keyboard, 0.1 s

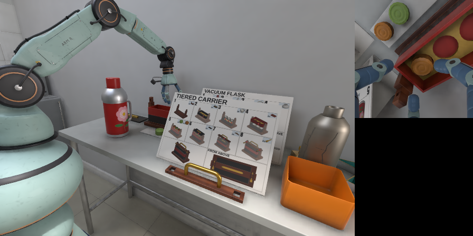R -32 203 916, 12 99 -7, 22 4 97, 65, tips 0 -41 147, 35 20 146, -35 20 146. Base. Camera 1238, 1 32 95, 100 -3 0

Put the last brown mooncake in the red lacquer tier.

> a8 f1 s20 e5
